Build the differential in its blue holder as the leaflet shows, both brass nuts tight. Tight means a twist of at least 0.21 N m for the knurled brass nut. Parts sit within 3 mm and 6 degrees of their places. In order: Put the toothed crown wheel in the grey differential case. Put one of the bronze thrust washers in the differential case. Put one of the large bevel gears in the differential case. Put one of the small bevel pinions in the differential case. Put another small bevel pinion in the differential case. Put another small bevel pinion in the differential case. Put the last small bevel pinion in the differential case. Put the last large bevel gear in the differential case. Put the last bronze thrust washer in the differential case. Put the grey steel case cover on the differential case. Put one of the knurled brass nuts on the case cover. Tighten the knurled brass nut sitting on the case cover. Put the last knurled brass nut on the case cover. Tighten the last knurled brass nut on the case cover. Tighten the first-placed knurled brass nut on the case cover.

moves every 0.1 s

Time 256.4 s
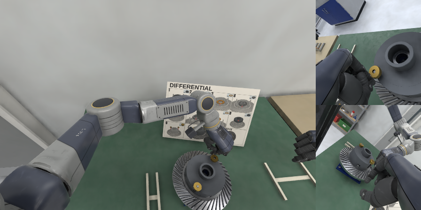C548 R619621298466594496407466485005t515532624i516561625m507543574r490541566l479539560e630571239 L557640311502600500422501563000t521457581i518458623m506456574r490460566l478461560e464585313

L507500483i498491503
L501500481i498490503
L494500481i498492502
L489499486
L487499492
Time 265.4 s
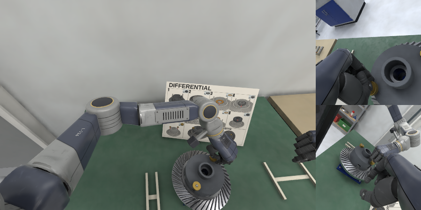C548 R618620298466594497407466485005t515532624i516561625m507543574r490541566l479539560e630571240 L556639303502600500422501563000t521456580i517449625m506456574r490460566l478461560e461585315

L485500506i501507498
L488500512
L493499516
L500499519i500505498
L507499518i500502499
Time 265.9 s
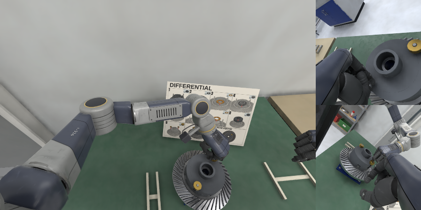C548 R619620299466594497407466485005t515532624i516561625m507543574r490541566l479539560e631571240 L552639308502600500422501563000t521456580i518457623m506456574r490460566l478461560e459586315

L511500511
L512499505i500499500
L512499498i499498501
L510500493i499497501
L508500488i499495502e509497499
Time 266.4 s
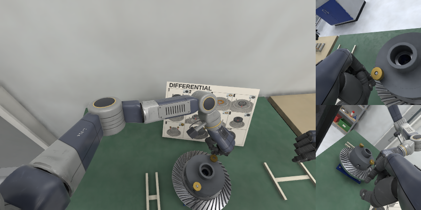C548 R618620298466594496407466485005t515532624i516561625m507543574r490541566l479539560e630571239 L558640311501600500422501563000t521456580i519460621m506456574r490460566l478461560e465585313

L505500484
L500500481i498492503
L496500480
L494500487i499496501
hold
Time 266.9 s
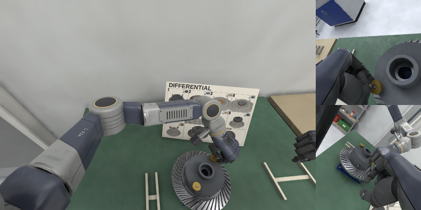C548 R618620298466594497407466485005t515532624i516561625m507543574r490541566l479539560e630571239 L559639304501600500422501563000t521456580i517450625m506456574r490460566l478461560e465585314

Li499498501
Li499500500
hold
Li500501500
Li500502499
